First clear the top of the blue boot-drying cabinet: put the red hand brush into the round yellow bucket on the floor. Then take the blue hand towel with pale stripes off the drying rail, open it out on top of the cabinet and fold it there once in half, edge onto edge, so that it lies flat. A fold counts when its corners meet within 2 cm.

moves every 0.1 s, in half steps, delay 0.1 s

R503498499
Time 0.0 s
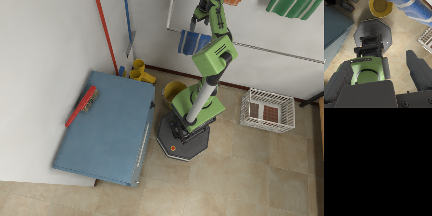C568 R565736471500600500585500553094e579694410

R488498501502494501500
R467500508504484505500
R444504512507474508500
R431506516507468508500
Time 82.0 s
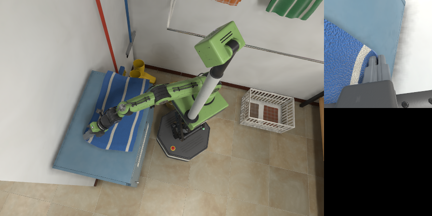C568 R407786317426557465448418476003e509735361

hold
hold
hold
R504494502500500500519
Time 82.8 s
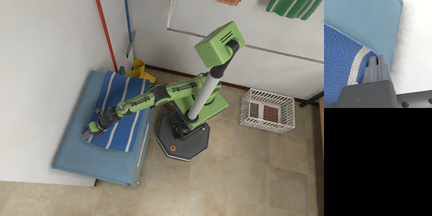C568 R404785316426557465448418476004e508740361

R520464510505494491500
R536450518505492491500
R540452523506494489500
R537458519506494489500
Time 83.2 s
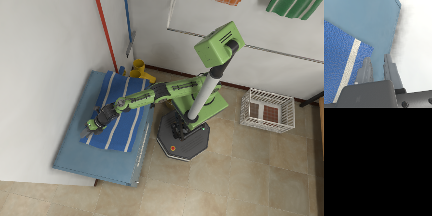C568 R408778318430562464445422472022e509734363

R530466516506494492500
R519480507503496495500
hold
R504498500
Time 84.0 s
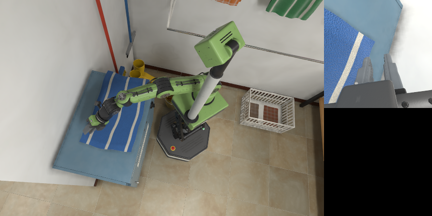C568 R413772322435567464440426470022e512723366

R529482565485522485500
R535480577482526482500
R536480579481528481500
R536482579481528481500
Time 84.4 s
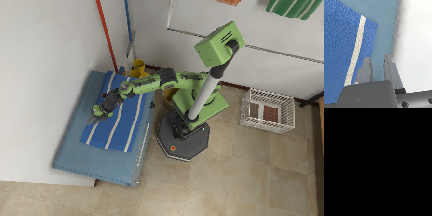C568 R418769335437570467430430487022e516714371

R536482577481528481500
R537482576481528481500
R538482574480528483500
R537484571481528484500
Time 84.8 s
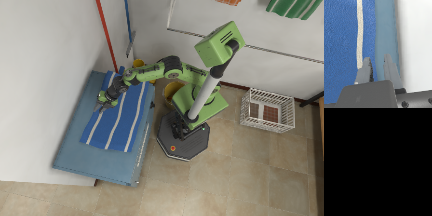C568 R426766353440574469421441515022e522702383

R539488568482528482500
R541490564482528482500
R542490562480530483500
R542490562480530483500
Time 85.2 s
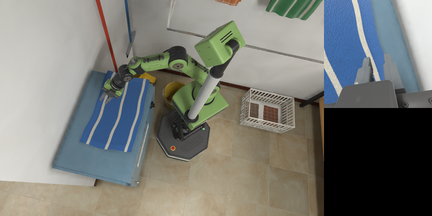C568 R434764366443577471420455540022e528696390

R543492561481530484500
R542492558481528484500
R542494558481530484500
R543496556481530484500
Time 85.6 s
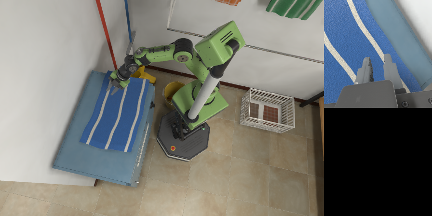C568 R442763379446579472427471561022e534691397

R542498553481530484500
R541500551481530485500
R543502547481530485500
R544504545481530484500
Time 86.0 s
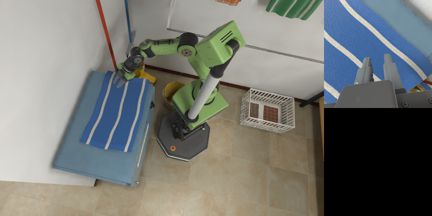C568 R450763390448581473440489579022e539688402

R542506544481528484500
R541506546481530485500
R542506544482530486500
R541506542482530486507
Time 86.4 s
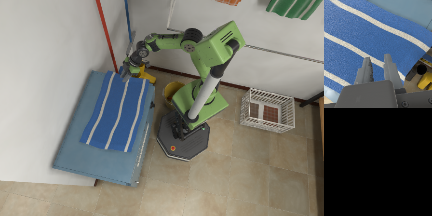C568 R458765399451583472458506591022e543687406

R540506541481530484500
R538508540481530484516
R537508537482530486500
R537510537482530486509
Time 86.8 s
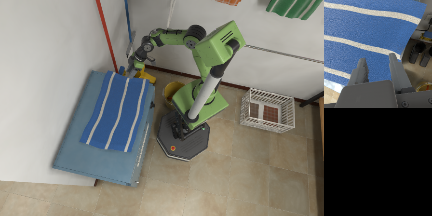C568 R466767408454584472480522596038e546686410

R538510535481530485500
R536510535481532485508
R536510535482532486500
R534510534482530486505
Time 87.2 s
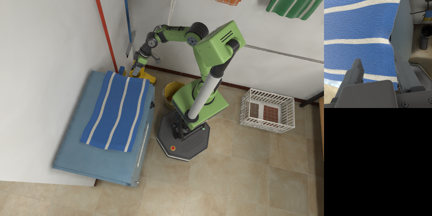C568 R473770415456585470505535593055e549686413

R530508529486524488500
R523504521488518492500
R512502511
hold
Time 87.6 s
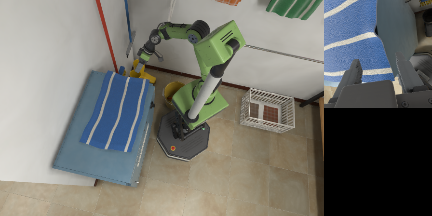C568 R477771420457585469520542588060e550686416

R503498499500500500500
hold
R502498496501500498500
R490506484507498490500
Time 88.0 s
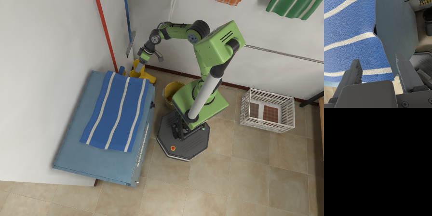C568 R477771420458585469520542588060e550687416

R476514467514496482500
R463520454519496476500
R457524448524496472500
R454524445526494471500
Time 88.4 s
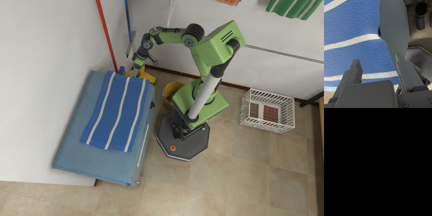C568 R471775413471593477523530592060e544688412

R454524445526494471500
R456524446526494471500
R460524448524496472500
R473530461517498480500
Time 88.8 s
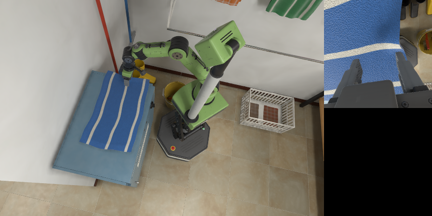C568 R460781401495600496523505597060e524700398

R486538479510498489500
R498540495
R504536502
R509522518
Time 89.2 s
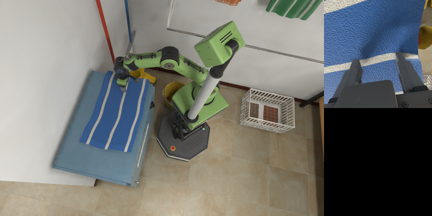C568 R458790398500600500522500598060e518706394

R509502530
R509472525
R507448513499500502500
R514438512494502508500
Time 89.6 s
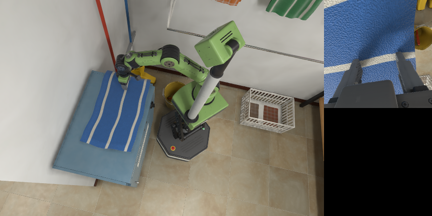C568 R459787403500600500522500598060e519705396

R527442521487504516500
R539458534482504522500
R543470538479504527500
R545478539476504528500
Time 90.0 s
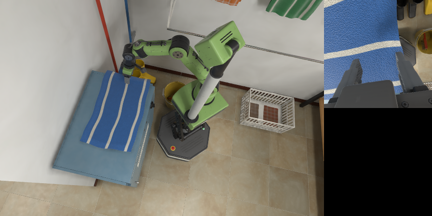C568 R464778408488599491524512596060e529696403

R545478539476504528500
R545478539476506528500
R542476536477506527500
R536480530482504522500
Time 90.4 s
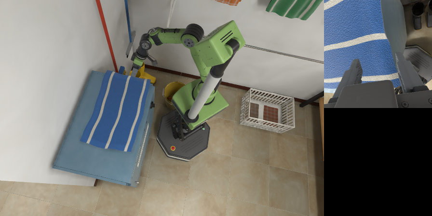C568 R474773417465590474522535591060e547687414

R527484523486502518500
R516492513
hold
hold
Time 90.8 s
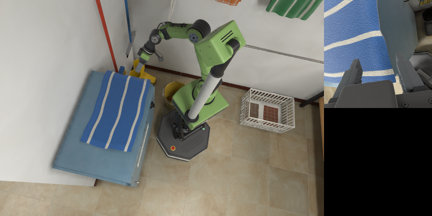C568 R477771420458585469520542589060e551686417

hold
hold
hold
R496508500489500503500
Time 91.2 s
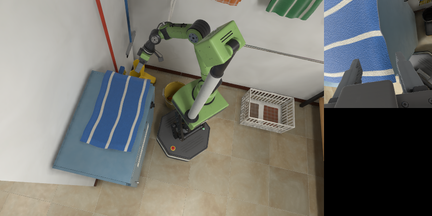C568 R477771420458585469520542589060e550686417

R484518501478502507497
R474528502469502508500
R470532502465502511500
R470534502462502512500
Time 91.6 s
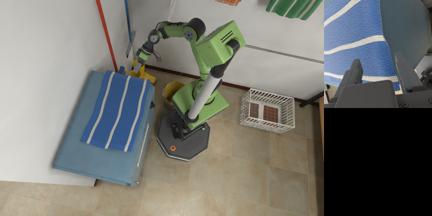C568 R472777420453575454519559578057e545695429

R470534502462502512500
R470532502462502512500
R470532500462502512500
R476528490470500509500
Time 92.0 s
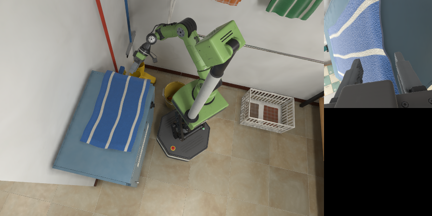C568 R466783421448559438515577562057e541708441

R481524476481500506497
R486516466492500503497
R493512462497500501497
R499506475500500500497e484500487
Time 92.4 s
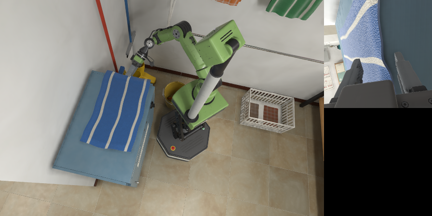C568 R461789415446549431512585552054e536720447

hold
hold
R504498502500502500460
R503498499500502500460
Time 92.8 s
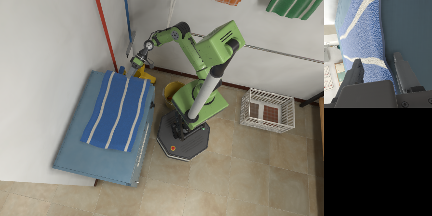C568 R461789414446549432512585552040e535719446

R503496499500500500460
hold
hold
hold
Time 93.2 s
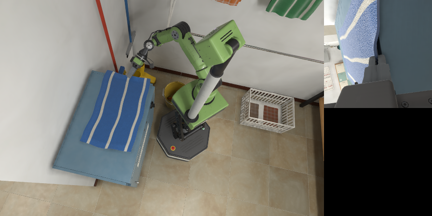C568 R461789414446549432512585552003e535719446

R504498497
hold
hold
hold
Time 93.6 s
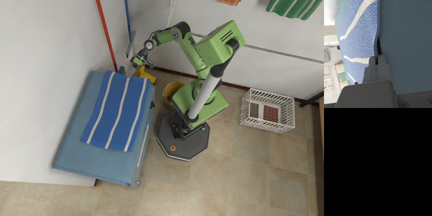C568 R461789414446549432512585552003e535719446

R503490495512500499500
R501482489522500496500
R500474487533500492500
R499474484538500493500
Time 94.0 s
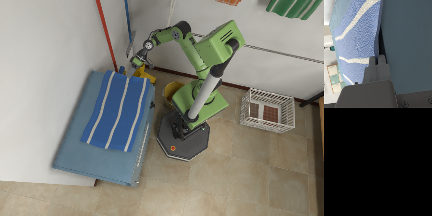C568 R460787413448559439514577562003e535710439

R498476481540500492500
R499482477540500492500
R497486471541500490500
R496488469541500490500
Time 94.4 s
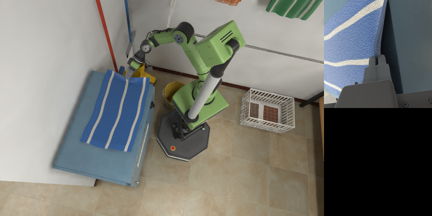C568 R459783408452577458518555581003e535698422

R495488466541500490500
R495490466540498492500
R495490461540498492500
R493490456540500492500
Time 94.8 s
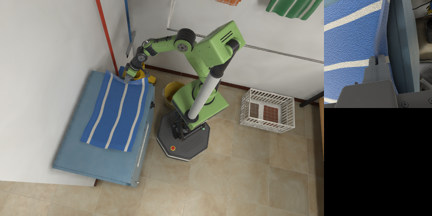C568 R458782402457588479520532593003e535693409

R492492446540500492500
R489496438540500492500
R486496432540498492500
R485496429540498492500
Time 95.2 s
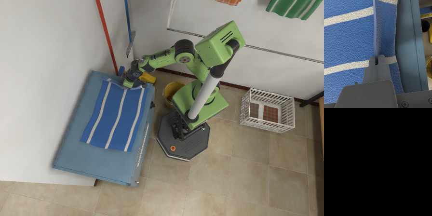C568 R455781391463593504521504598003e533691393

R485496425537500494500
R487496421532500494500
R485494416522500496500
R484492413515500497500
